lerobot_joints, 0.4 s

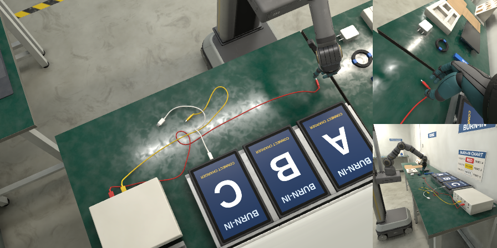R joints 21 37 13 92 13 57 -97, 479 -36 852, -12 -30 -95, 14 94 -31, 24, tips 13 21 104, 20 58 105, 5 58 105. Torso joints 513. Base. Camera 877 -634 2081, -33 7 -94, 40 91 -7
{"j1.pos": 20.8, "j2.pos": 36.7, "j3.pos": 13.3, "j4.pos": 91.8, "j5.pos": 12.9, "j6.pos": 56.9, "j7.pos": -97.0, "grip.pos": 30, "thumb_x.pos": 12.5, "thumb_y.pos": 20.9, "thumb_z.pos": 104.2, "index_x.pos": 20.4, "index_y.pos": 58.1, "index_z.pos": 105.2, "middle_x.pos": 5.2, "middle_y.pos": 57.7, "middle_z.pos": 105.3, "t1.pos": 513.0, "forward.pos": 0.0, "left.pos": 0.0, "turn_left.pos": 0.0}

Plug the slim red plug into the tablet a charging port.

{"j1.pos": 33.4, "j2.pos": 43.8, "j3.pos": 19.3, "j4.pos": 93.4, "j5.pos": 26.9, "j6.pos": 57.9, "j7.pos": -109.7, "grip.pos": 30, "thumb_x.pos": 12.5, "thumb_y.pos": 21.0, "thumb_z.pos": 104.2, "index_x.pos": 20.7, "index_y.pos": 58.0, "index_z.pos": 105.5, "middle_x.pos": 5.2, "middle_y.pos": 58.1, "middle_z.pos": 105.7, "t1.pos": 513.0, "forward.pos": 0.0, "left.pos": 0.0, "turn_left.pos": 0.0}
